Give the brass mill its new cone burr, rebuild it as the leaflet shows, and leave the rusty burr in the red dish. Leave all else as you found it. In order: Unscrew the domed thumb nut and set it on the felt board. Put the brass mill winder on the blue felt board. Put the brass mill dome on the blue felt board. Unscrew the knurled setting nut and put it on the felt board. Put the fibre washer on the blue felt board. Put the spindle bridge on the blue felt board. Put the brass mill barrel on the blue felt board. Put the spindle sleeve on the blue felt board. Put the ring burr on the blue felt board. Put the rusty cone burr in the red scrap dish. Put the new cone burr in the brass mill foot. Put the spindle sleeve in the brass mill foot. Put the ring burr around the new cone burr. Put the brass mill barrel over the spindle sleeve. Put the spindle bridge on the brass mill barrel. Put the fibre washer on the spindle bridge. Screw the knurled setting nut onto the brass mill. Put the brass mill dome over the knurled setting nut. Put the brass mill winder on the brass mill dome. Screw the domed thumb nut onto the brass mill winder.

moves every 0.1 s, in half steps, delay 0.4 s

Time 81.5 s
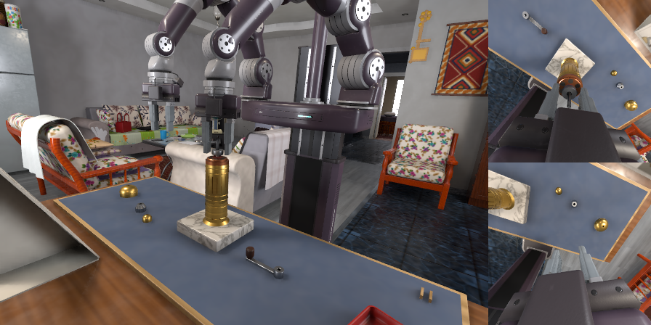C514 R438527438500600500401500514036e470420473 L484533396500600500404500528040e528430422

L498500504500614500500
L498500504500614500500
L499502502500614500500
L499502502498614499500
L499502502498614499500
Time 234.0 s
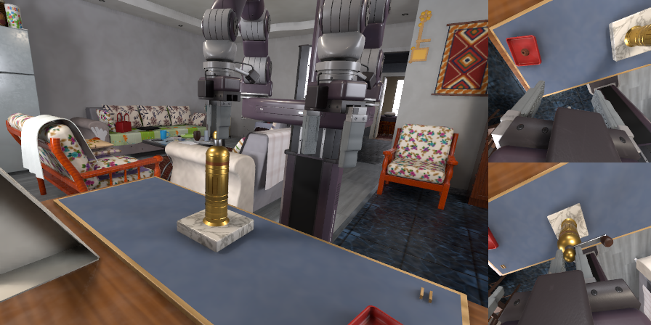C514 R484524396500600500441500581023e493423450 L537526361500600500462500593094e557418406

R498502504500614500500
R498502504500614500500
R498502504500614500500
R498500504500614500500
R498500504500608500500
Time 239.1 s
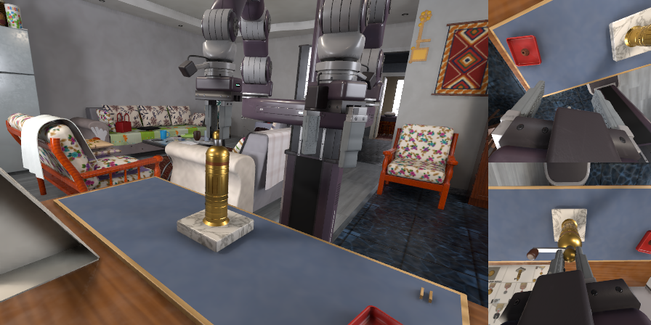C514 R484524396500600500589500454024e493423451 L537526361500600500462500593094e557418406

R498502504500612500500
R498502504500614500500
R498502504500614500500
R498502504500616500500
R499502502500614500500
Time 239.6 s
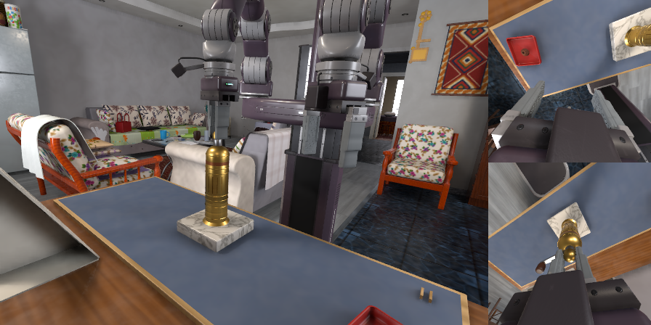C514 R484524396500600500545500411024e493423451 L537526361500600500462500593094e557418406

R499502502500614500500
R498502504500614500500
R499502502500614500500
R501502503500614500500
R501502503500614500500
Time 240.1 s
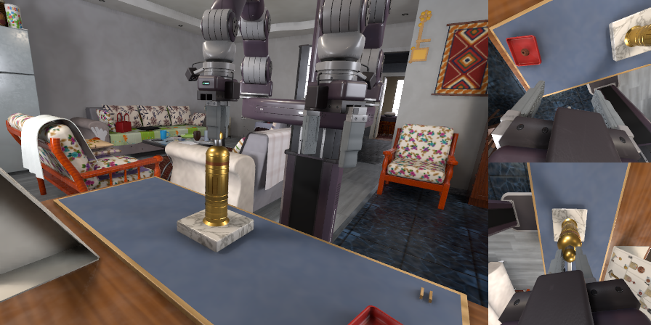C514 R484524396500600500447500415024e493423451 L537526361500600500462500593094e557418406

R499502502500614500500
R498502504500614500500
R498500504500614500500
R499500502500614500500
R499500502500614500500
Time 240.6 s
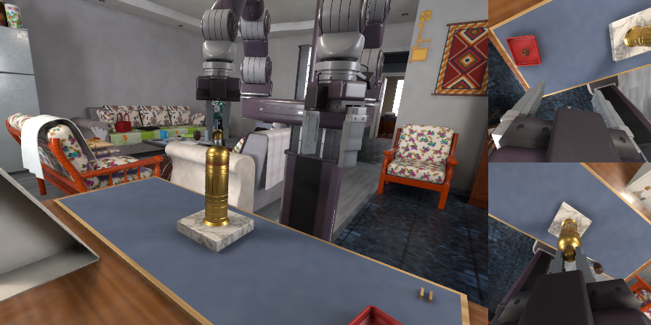C514 R484524396500600500400500502024e493423451 L537526361500600500463500593094e557418406

R499500502500614500500
R499500502500614500500
R499500502500614500500
R499500502500614500500
R499500502500612500500
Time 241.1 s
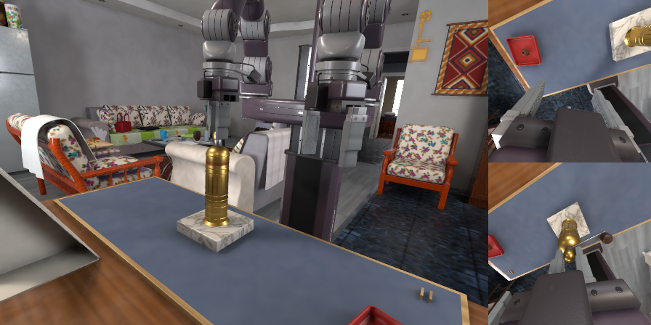C514 R484524396500600500450500587024e493423451 L537526361500600500462500593094e557418406

R498502504500614500500
R498502504500614500500
R498502504500614500500
R498502504500616500500
R500502504500606500500
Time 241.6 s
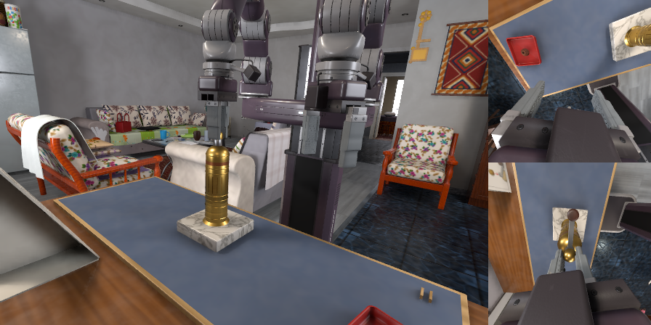C514 R484524396500600500548500588024e493424451 L537526361500600500462500593094e557418406

R500502504500568500500
R500502504500526500500
hold
hold
hold
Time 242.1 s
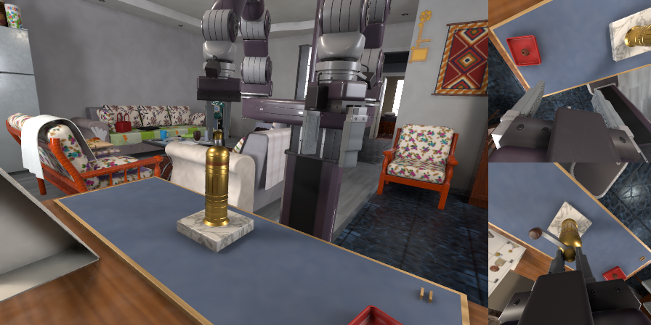C514 R484524396500600500600500509024e493423451 L537526361500600500462500593094e557418406

hold
R498502504500496500514
R498502504500486500500
R498502504500450500500
R500500504500412500500
R500500504500390500500
R500500504500388500500
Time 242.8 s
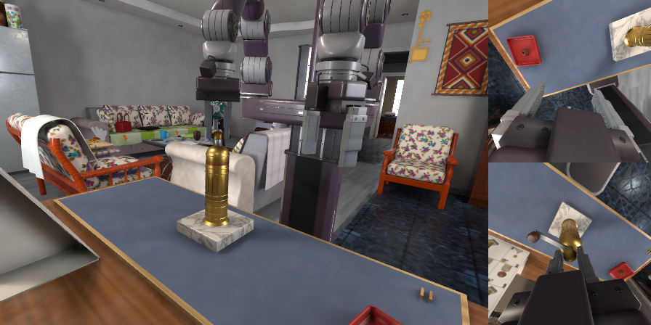C514 R484524396500600500600500508038e493424451 L537526361500600500462500593094e557418406

R498502504500386500500
R499502502500386500500
R499502502500386500500
R498502504500386500500
R498502504501386498500
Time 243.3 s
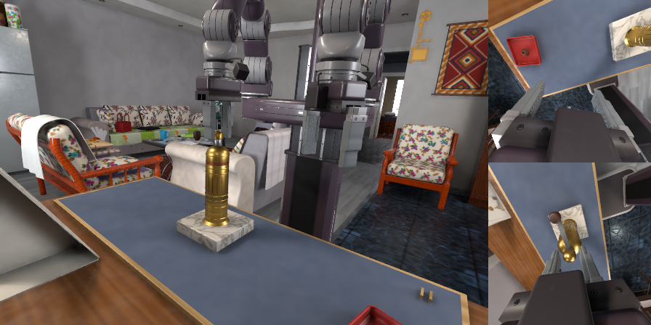C514 R484524396500600500555500584038e493423451 L537526361500600500462500593094e557418406

R500500504501388498500
R500500504500386500500
R498500504500386500500
R498502504500386500500
R498502504500388500500
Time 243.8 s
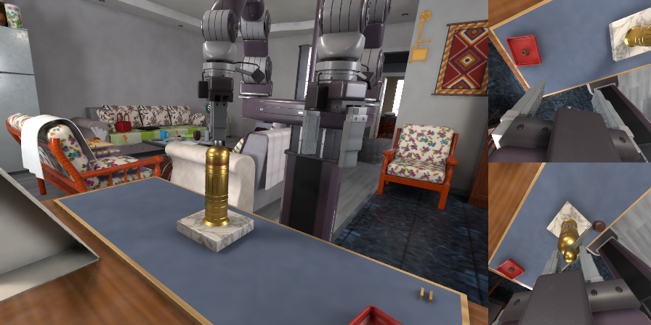C514 R484524396500600500457500590038e493424451 L537526361500600500462500593094e557418406

R500502504500386500500
R500500504500386500500
R498500504500386500500
R498502504500386500500
R498502504500386500500
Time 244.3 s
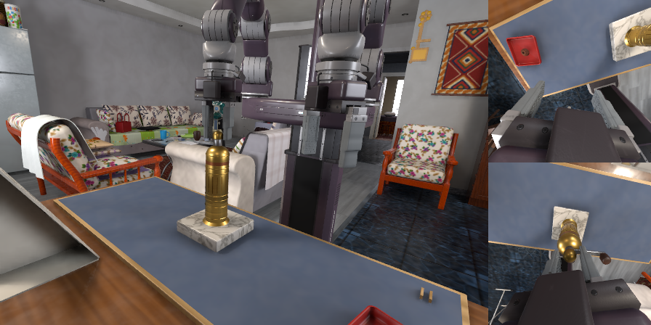C514 R484524396500600500401500510038e493424451 L537526361500600500462500593094e557418406

R500502504500386500500
R500500504500388500500
R501500503500386500500
R499500502500386500500
R499502502500386500500
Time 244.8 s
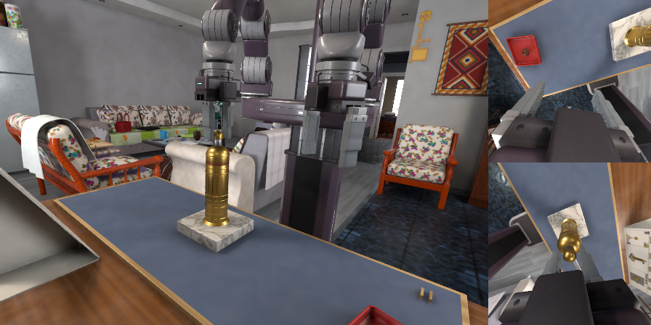C514 R484524396500600500432500427038e493424451 L537526361500600500462500593094e557418406

R498502504498386499500
R500502504498388499500
R500500504500388500500
R498500504500392500500
R498502504500430500500
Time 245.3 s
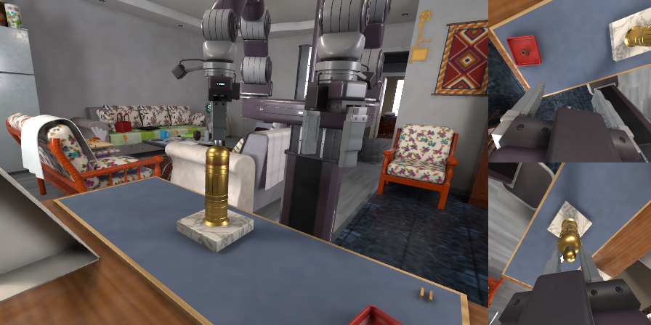C514 R484524395500600501527501404038e493424450 L537526361500600500462500593094e557418406

R498502504
hold
R500500504498500499481
Re511498483
hold
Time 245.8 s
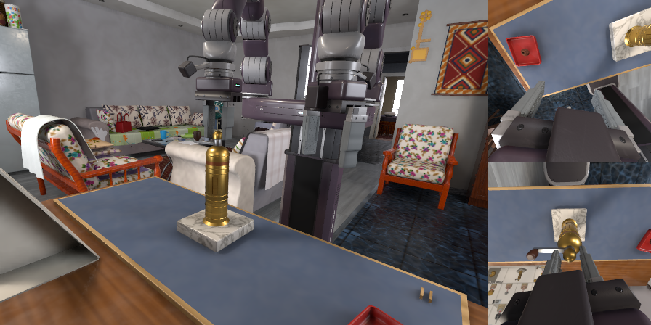C514 R484524395500600500589500454038e493424451 L537526361500600500462500593094e557418406

hold
R499502502500508500500
R498502504500546500493
R500502504500588500504
R500502504500610500500
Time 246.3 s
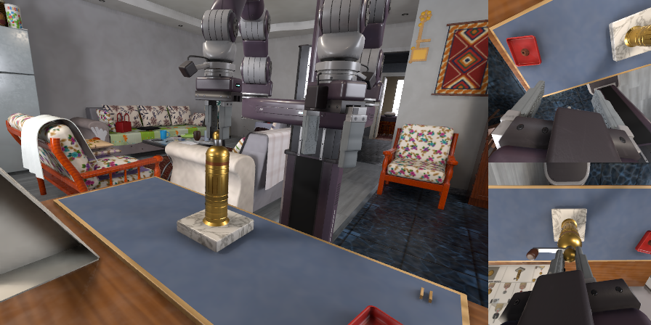C514 R484524395500600500589500454024e493423450 L537526361500600500463500593094e557418406

R500502504500614500500
R500502504500614500500
R500502504500614500500
R499502502500614500500
R499502502500614500500
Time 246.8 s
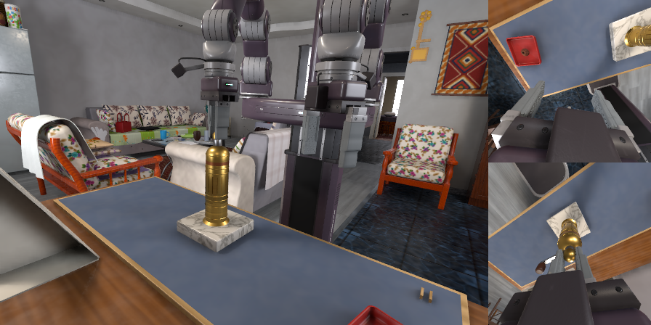C514 R484524396500600500536500407024e493423450 L537526361500600500462500593094e557418406

R499502502500614500500
R498502504500614500500
R500502504500614500500
R500502504500614500500
R498502504500614500500
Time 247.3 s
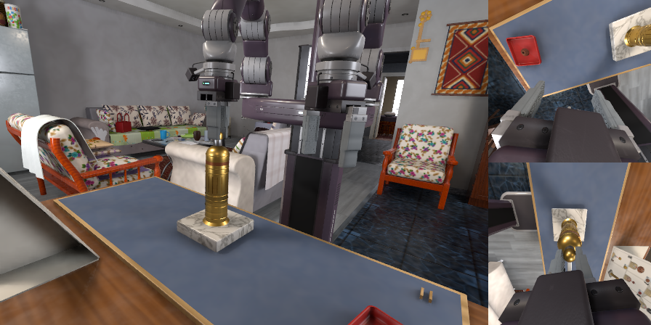C514 R484524396500600500439500421024e493423450 L537526361500600500462500593094e557418406

R498502504500614500500
R498502504500614500500
R498502504500614500500
R498502504500614500500
R498502504500614500500
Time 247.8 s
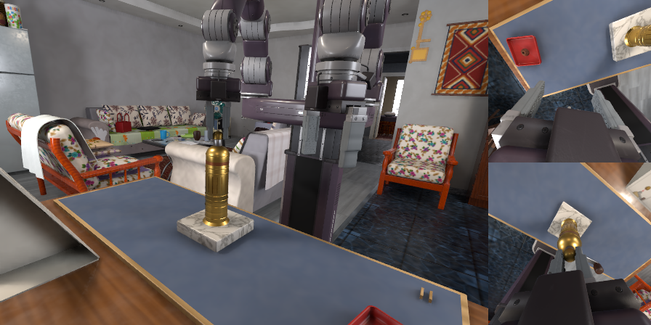C514 R484524396500600500400500501024e493423450 L537526361500600500462500593094e557418406

R498502504500614500500
R498502504500614500500
R498502504500614500500
R500502504500614500500
R500502504500614500500
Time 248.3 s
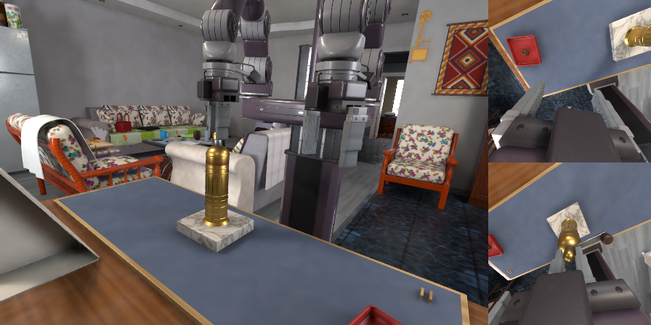C514 R484524396500600500459500591024e493423450 L537526361500600500462500593094e557418406

R500502504500614500500
R500502504500614500500
R500502504500614500500
R500502504500614500500
R500502504500606500500
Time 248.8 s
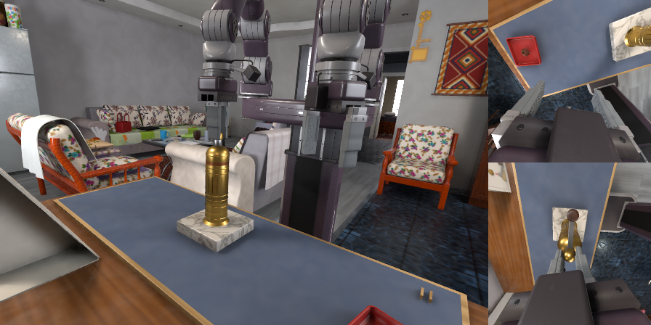C514 R484524396500600500557500582024e493423451 L537526361500600500463500593094e557418406

R500502504500568500500
R500502504500526500500
hold
hold
R500502504500496500514
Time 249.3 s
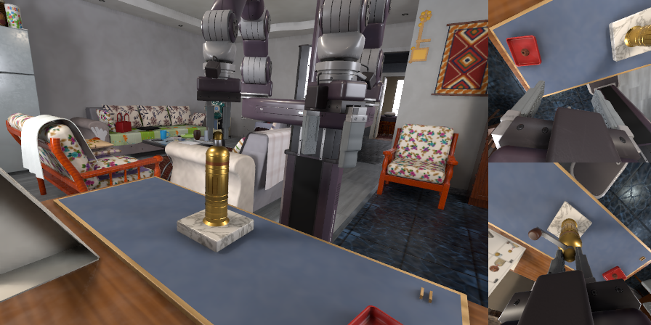C514 R484524395500600500600500506024e493423451 L537526361500600500462500593094e557418406

R500502504500486500500
R500502504500450500500
R498500504500412500500
R496500503500390500500
R498502504500388500500
R498502504500386500500
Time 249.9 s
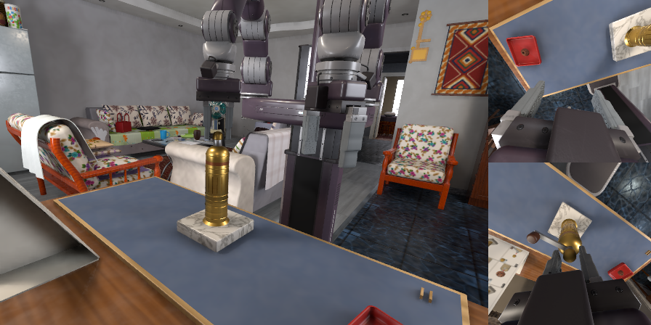C514 R484524396500600500599500512038e493423451 L537526361500600500462500593094e557418406

R499500502500386500500
R499500502500386500500
R501502503500386500500
R500502504500384500500
R498502504500386500500
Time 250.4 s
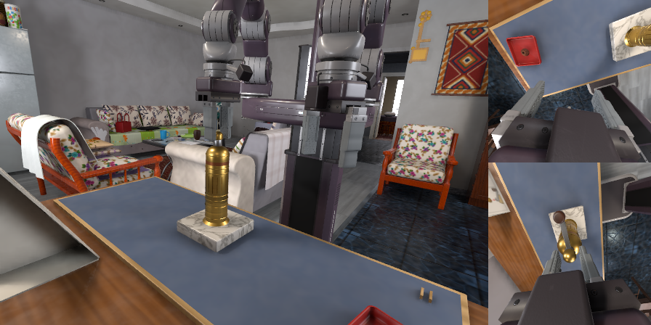C514 R484524396500600500555500583038e493423450 L537526361500600500462500593094e557418406

R498502504501386498500
R498502504501388498500
R498500504500386500500
R499500506500386500500
R499500506500386500500
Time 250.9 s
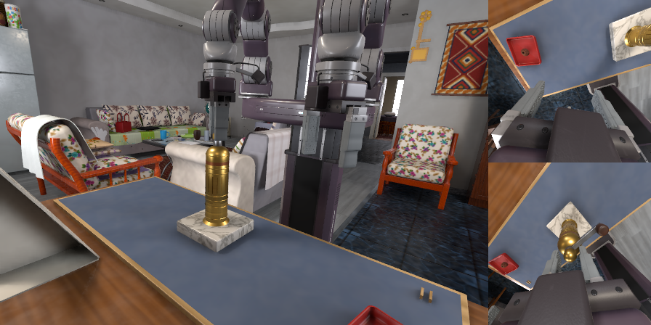C514 R484524395499600500457500590038e493423451 L537526361500600500462500593094e557418406

R500502504500386500500
R501502503500386500500
R501502503500386500500
R498502504500388500500
R498502504500388500500
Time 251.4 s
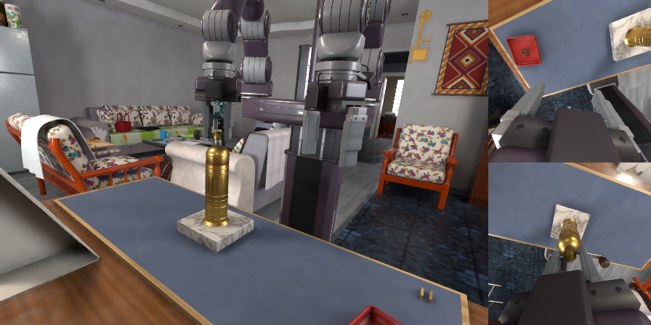C514 R484524396500600500400500500038e493423451 L537526361500600500462500593094e557418406

R500502504500386500500
R500500504500386500500
R498500504500388500500
R498500504498388499500
R498502504498386499500
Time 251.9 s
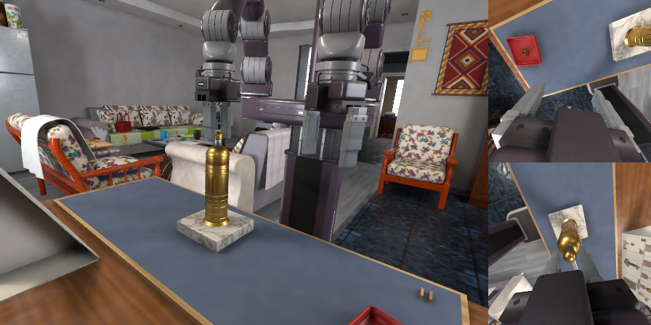C514 R484524395500600500448500414038e493424450 L537526361500600500462500593094e557418406

R498502504500386500500
R498502504500388500500
R500502504500394500500
R500500504500432500500
hold
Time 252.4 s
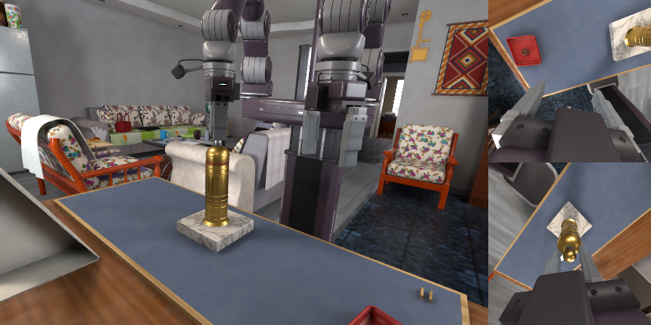C514 R484524395500600500546500411038e493424450 L537526361500600500462500593094e557418406

R498500504498496499500
R498502504498500499481
hold
hold
hold
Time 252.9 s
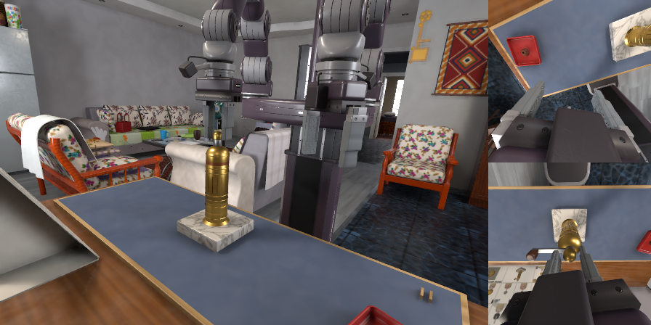C514 R484524395500600500589500454038e493424451 L537526361500600500462500593094e557418406

R500502504500508500500
R498502504500544500493
R498502504500582500504
R498502504500602500500
R498504504500606500500
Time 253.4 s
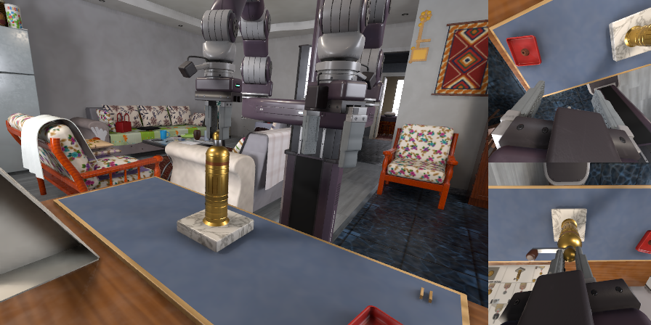C514 R484524395500600500589500454023e493424451 L537526361500600500462500593094e557418406

R498504504500608500500
R500502504500608500500
R500502504500608500500
R501502503500608500500
R500502504500606500500
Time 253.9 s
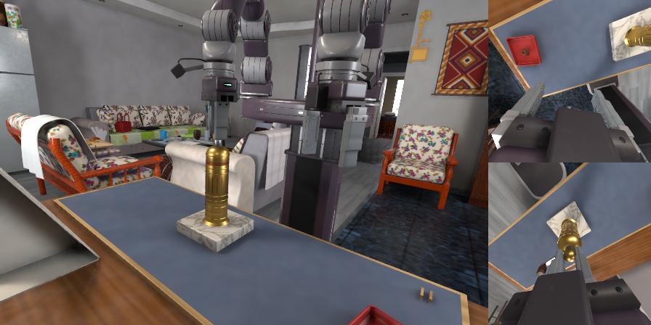C514 R484524395500600500540500408023e493424451 L537526361500600500462500593094e557418406

R500502504500608500500
R498502504500608500500
R499502502500608500500
R499502502500608500500
R499502502498608499500
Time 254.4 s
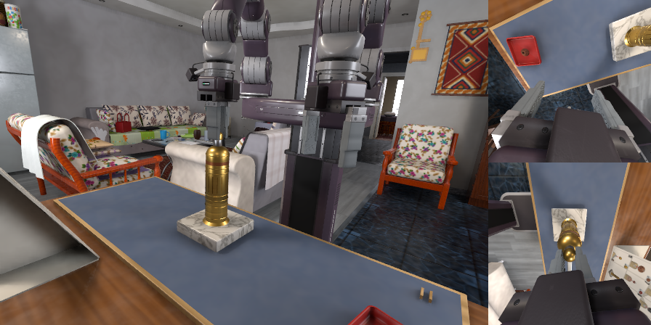C514 R484524396500600500447500415023e493424451 L537526361500600500463500593094e557418406

R499502502498608499500
R498502504500608500500
R498502504500608500500
R498502504500610500500
R500502504498612499500
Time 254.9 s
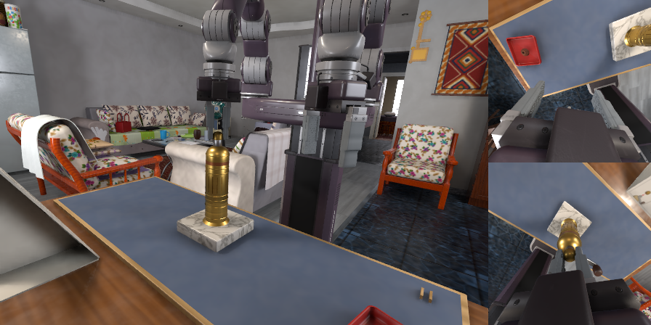C514 R484524396500600500400500496023e493424450 L537526361500600500462500593094e557418406

R500502504500610500500
R500502504500610500500
R498502504500602500500
R498502504500566500490
hold
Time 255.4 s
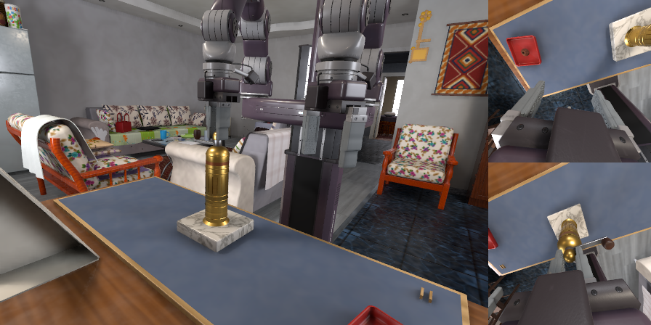C514 R484524396500600500448500585024e493424451 L537526361500600500462500593094e557418406

hold
R501502503500502500504
Re512496486
hold
hold
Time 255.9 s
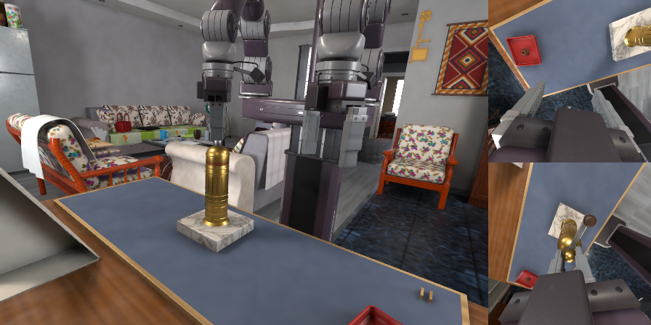C514 R484524396500600501503499600024e493424450 L537526361500600500462500593094e557418406

hold
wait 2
R498502504498528499500
R498500504498552499500
R498500504500542500500
R498500504500518500500
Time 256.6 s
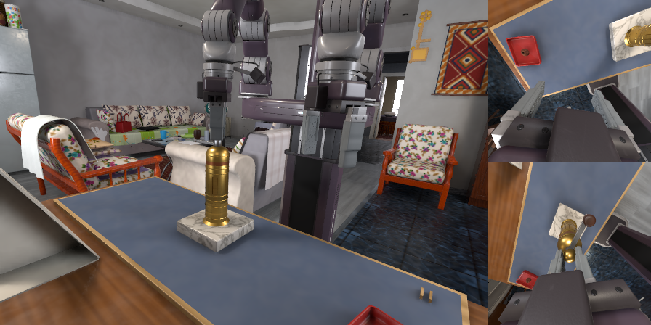C514 R484524396500600501504499600024e493423450 L537526361500600500462500593094e557418406

hold
hold
hold
hold
hold
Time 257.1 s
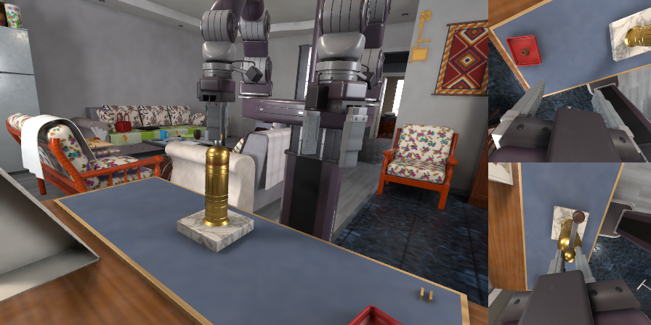C514 R484524396500600500529500596023e493423450 L537526361500600500462500593094e557418406

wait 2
R498500504499500502516
hold
R500500504
hold
R500492504
R499472506
R495458509500500500540
R491454513501498498540
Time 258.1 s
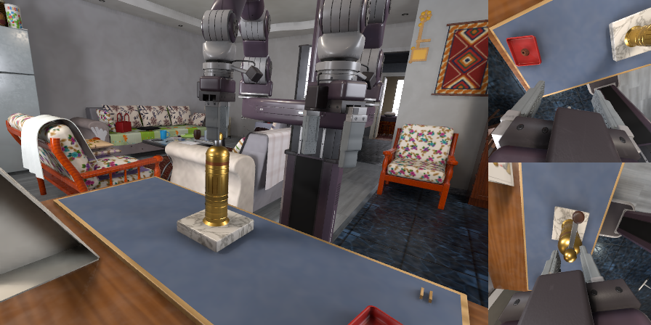C514 R484524396500600500529500596039e493423450 L537526361500600500462500593094e557418406

R482464526501490498539
R470482545500480500500
R458496562500472500500
R447502574500466500500
R443504578500462500500
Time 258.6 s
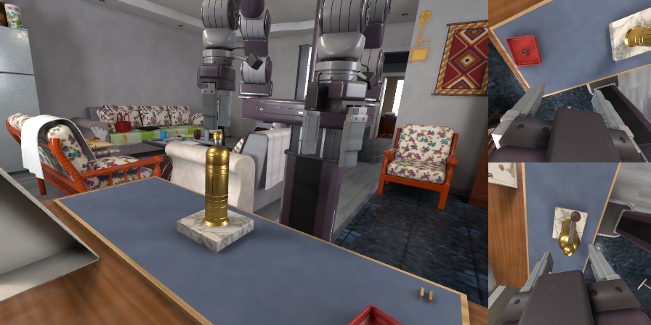C514 R483517397500600500529500596079e493419454 L537526361500600500462500593094e557418406

R441508577502462501500
R443510574502466501500
R446514576502468501500
R445514579502468501500
R439518585502466501500
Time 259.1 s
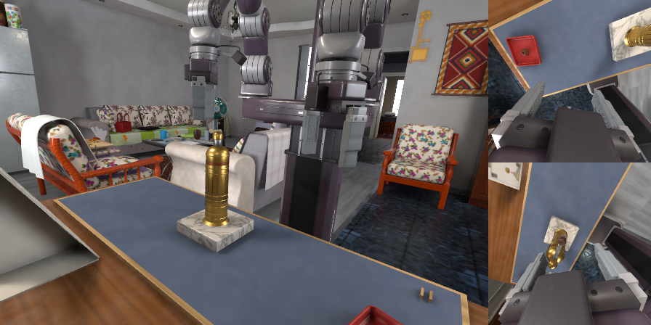C514 R471514414500600499500501600094e487412466 L537526361500600500462500593094e557418406

R442518580502470501500
R457514561502476501500
R475510539502484501500
hold
hold
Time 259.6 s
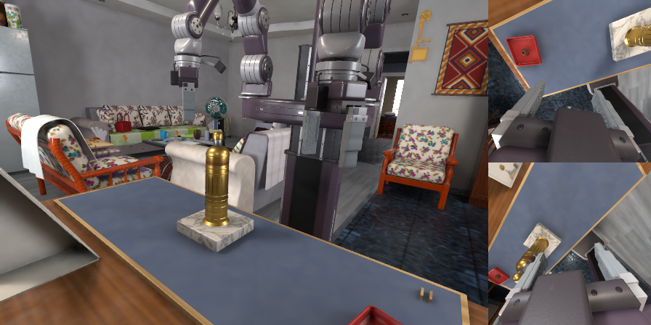C514 R457518433500600499470501595094e481410475 L537526361500600500462500593094e557418406

hold
R498502504
hold
hold
R498504504
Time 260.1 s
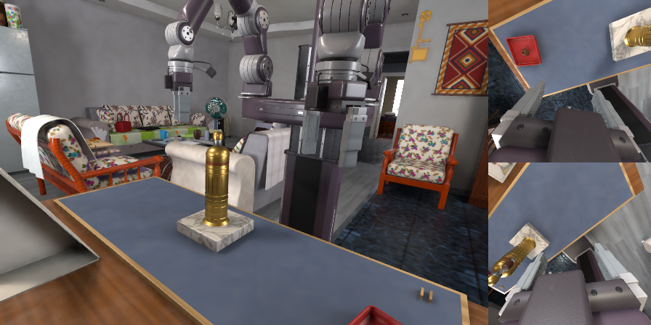C514 R452519439500600500461500592094e479410476 L537526361500600500462500593094e557418406

R498504504
hold
hold
R498502504
hold
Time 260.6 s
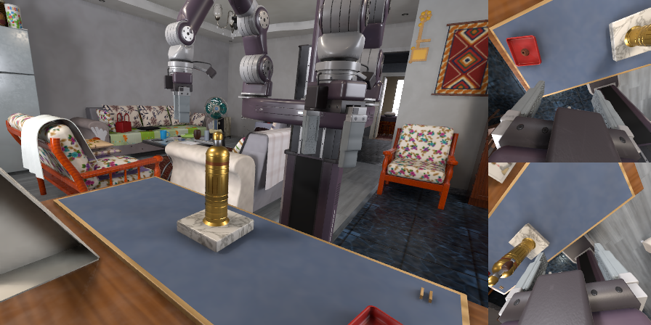C514 R452519440500600500462500592094e479410476 L537526361500600500463500593094e557418406

hold
hold
hold
hold
hold
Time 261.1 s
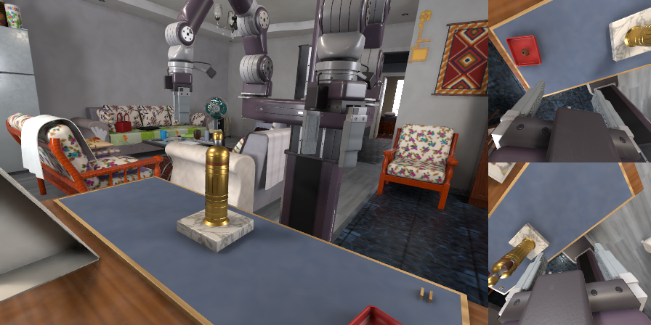C514 R452519440500600500462500592094e479410476 L537526361500600500462500593094e557418406

hold
hold
hold
hold
hold
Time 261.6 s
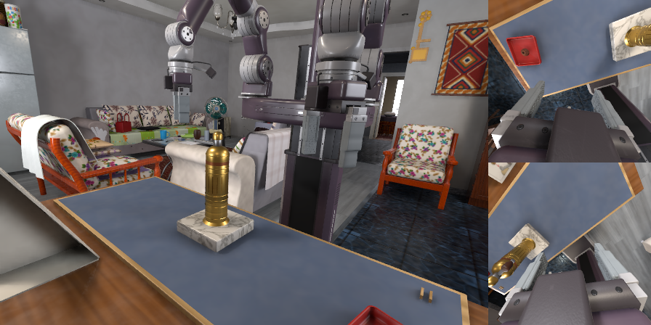C514 R452519440499600500462500592094e479410476 L537526361500600500462500593094e557418406

done
